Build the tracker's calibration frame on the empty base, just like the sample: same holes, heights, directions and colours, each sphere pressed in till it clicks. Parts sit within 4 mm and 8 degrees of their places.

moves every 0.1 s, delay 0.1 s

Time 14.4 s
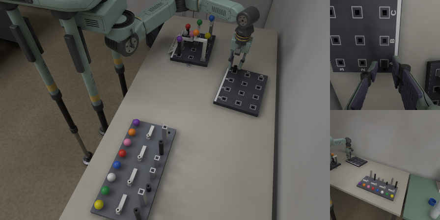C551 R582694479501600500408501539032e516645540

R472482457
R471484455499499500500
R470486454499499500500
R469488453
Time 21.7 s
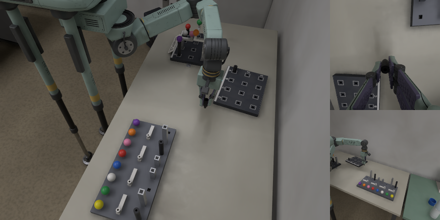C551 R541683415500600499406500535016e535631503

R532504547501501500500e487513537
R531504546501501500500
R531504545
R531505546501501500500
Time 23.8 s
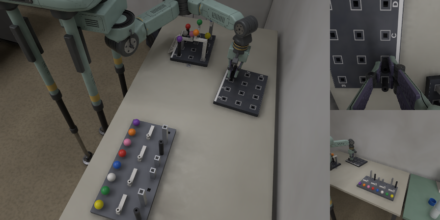C551 R578698468500600500408500539016e520647536

R500508500
R500508500
R500508500
R500505500
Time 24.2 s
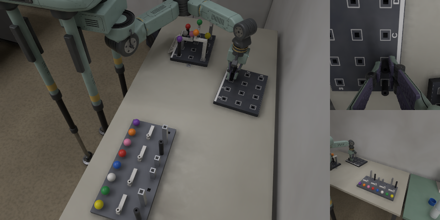C551 R578701468500600500408500539016e520649537

R500502500
hold
hold
R500502500500500500516
hold
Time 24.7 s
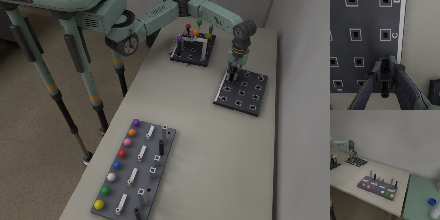C551 R578702468500600500408500539016e520649537

R500501500
hold
hold
hold
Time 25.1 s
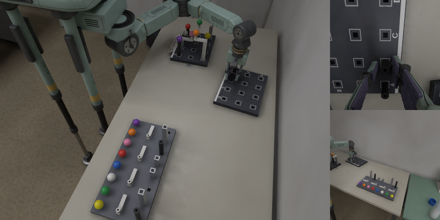C551 R578703468500600500408500539032e520649537

R500495499
R499485498
R493476492
R485471481
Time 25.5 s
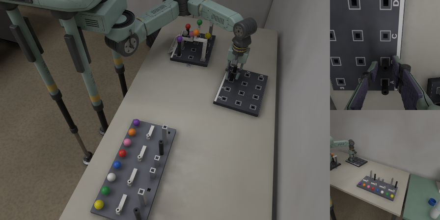C551 R578698468500600500408500539032e520648536

R478472470500499500500
R472476463
R468479458500499500500
R467482457
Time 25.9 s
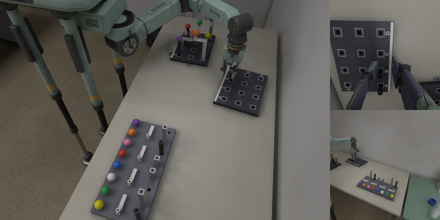C551 R567687454500600500407500538032e522641532

R467485457499499501500
R467486456499498501500
R467488456
R466489455500499500500
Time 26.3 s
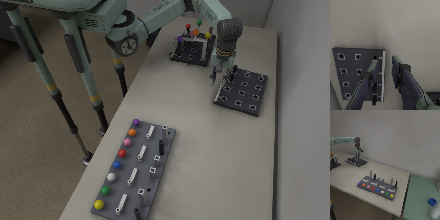C551 R553680436500600500407500536032e527635523

R467490456e514489466
R466490455499499501500
R466492455499498501500
R467492456
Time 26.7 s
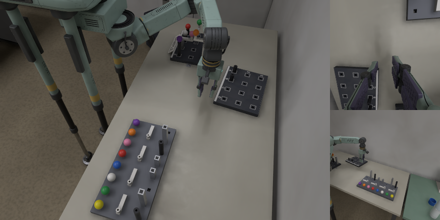C551 R538676416500600500406500534032e533629508

R466492456500499500500
R467492456500498500500
R466493454
R466493454499499500500e504499450
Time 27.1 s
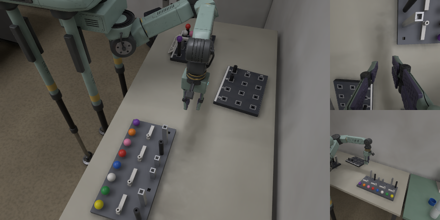C551 R523672397501600501405500532032e536622488

R466496456499499500500e504508449
R467500456499499501500e499505449
R467505456499499501500e494501451
R466510456499499500500
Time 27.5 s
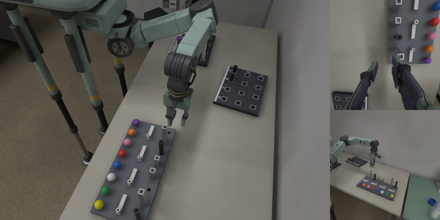C551 R508671378500600500405500530032e536623466

R469519459499499500500
R473529464499499500500
R478538471499499500500
R486544481
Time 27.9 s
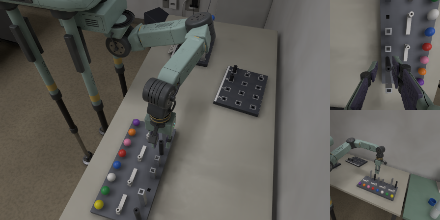C551 R495681361500600501404500529032e531624446

R494541491
R498532497
R500521500
hold
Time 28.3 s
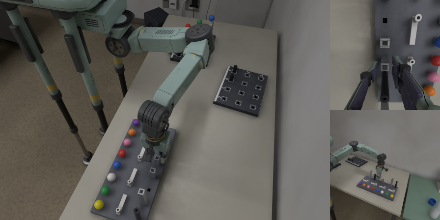C551 R492697357500600500404500528032e531632439

R501502501
hold
hold
R501507499
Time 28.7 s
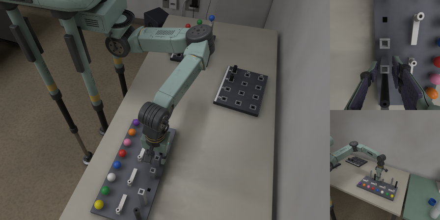C551 R492698357500600500404500528032e532633439

R501512499500499500500
R500512500
R500508500500500500500
R500505500
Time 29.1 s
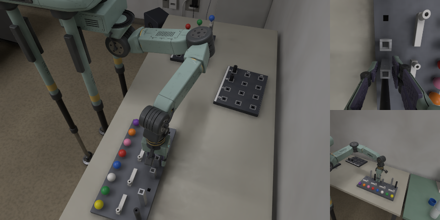C551 R492702357500600500404500528032e532634438

hold
hold
R500500500500500500468
hold
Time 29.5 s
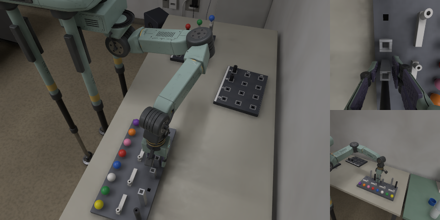C551 R492703357500600500404500528032e532635438

hold
hold
hold
hold
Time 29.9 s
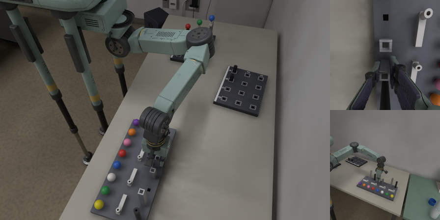C551 R492703357500600500404500528017e532635438

hold
hold
R500498501
R500491501
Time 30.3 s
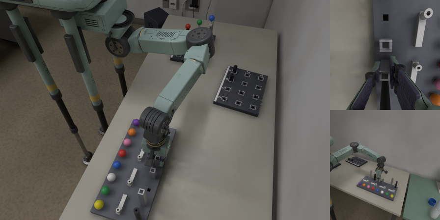C551 R492703357500600500404500528017e532635438

R500481500
R501468501
R502459502
R506454506
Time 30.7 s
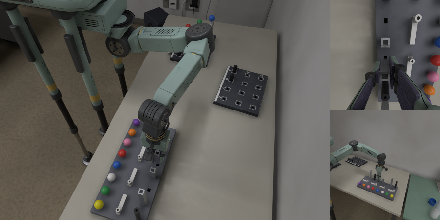C551 R492695357500600500404500528017e531631439

R510451511
R517458518500501500500
R523470524
R529484530501501500500
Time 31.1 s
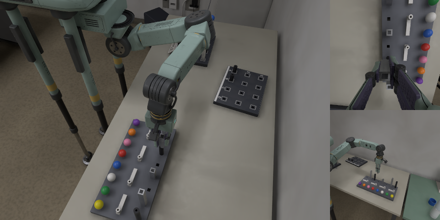C551 R498674364500600499404500529017e531622446

R534494536501501500500
R535502538501501500500
R537505539501501500500
R537506538501502500500
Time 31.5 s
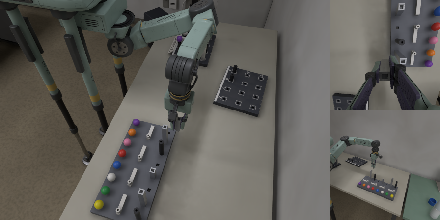C551 R511671377500600499405500530017e535622463

R538507539
R536506538500501500500
R535506538500501500500
R536506539
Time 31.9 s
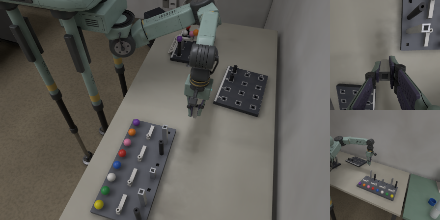C551 R529674395500600499405500532017e538627482

R537507539501501500500
R536506538501502500500
R537506538
R537506539500501499500e494514531
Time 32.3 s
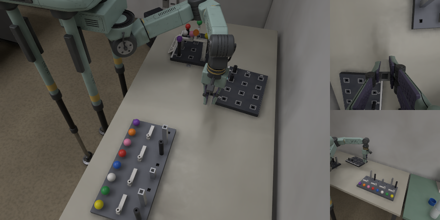C551 R545677412499600500406500534017e537631499

R536507539
R536507538501501499500e489501527
R536508538501501500500e487492523
R537508539500501500500e488497522
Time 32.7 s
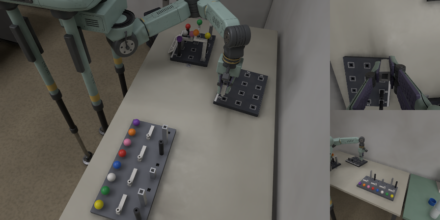C551 R561680429500600500407500535017e533636512

R537508539500501499500
R536509538500502499500
R535510537
R535512537
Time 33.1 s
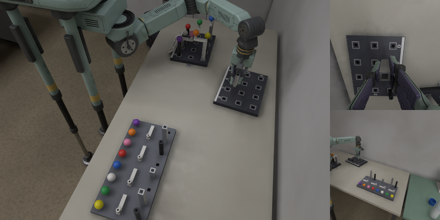C551 R577684445500600499407500538017e529637520

R534512536501501499500
R530514532
R523516524
R514518514
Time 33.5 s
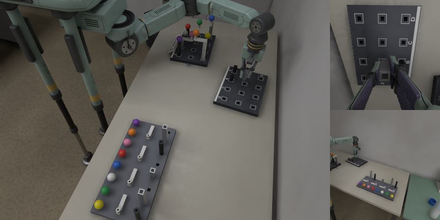C551 R589689458500600500408500539017e528641524

R506518506500501500500
R501512501
hold
hold
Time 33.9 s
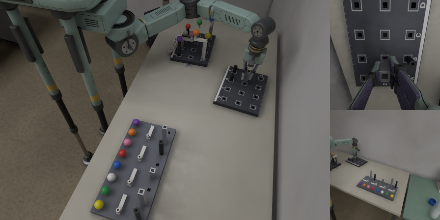C551 R593696462500600500408500539017e528644524

hold
hold
R500502499
R500505499
R500507499
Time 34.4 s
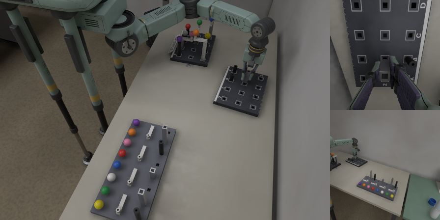C551 R593697462500600500408500539017e528645524

R500506500
R500506500
R500507500
R500509500
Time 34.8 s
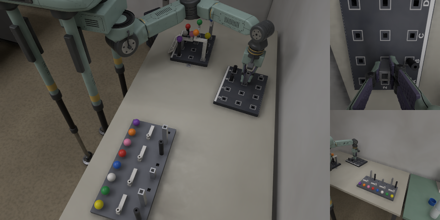C551 R593700462500600500408500539017e529646525

R500508500
R500505500
hold
hold
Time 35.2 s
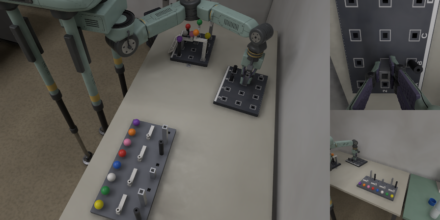C551 R593702462500600500408500539017e529647525

R500500500500500500515
hold
hold
hold
hold
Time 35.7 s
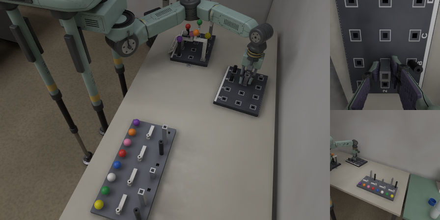C551 R593702462500600500408500539030e529647525

hold
R500495500
R500486500
R498476499
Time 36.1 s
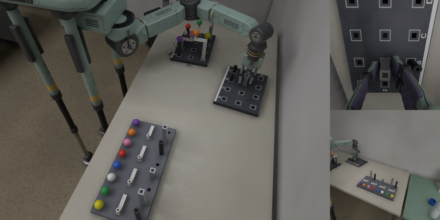C551 R593701462500600500408500539032e529647525

R496469496
R490469489500499500500
R481473477
R473481469
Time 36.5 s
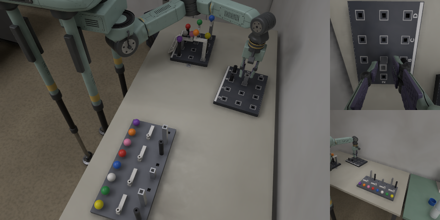C551 R590688459500600500408500539032e528641524

R467486462500499500500
R464491459
R464493459500499500500
R464495459500499501500
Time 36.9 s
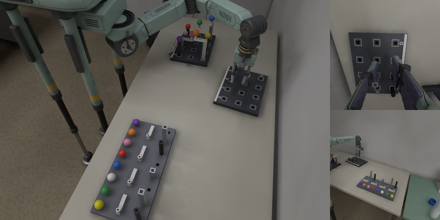C551 R578683445501600500407501538032e529636520

R465495459500499501500
R464495458500499501500
R464495459499498500500
R463494458
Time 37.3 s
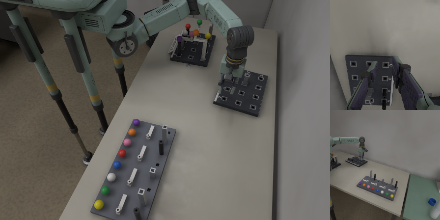C551 R560680425500600501407500536032e533632511

R465494460500499501500
R464495458500499501500
R464495459
R464495459499499500500
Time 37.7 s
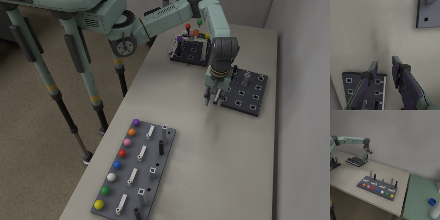C551 R544678407500600501406500534032e536628498

R464495459
R464496459500499500500
R464497458500499501500
R463498458499499501500
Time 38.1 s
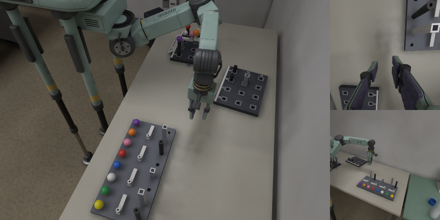C551 R528676389501600501405500533032e537624481

R464500458499498500500
R464501459e498508453
R464503459e498516451
R465506460499499500500e493512453
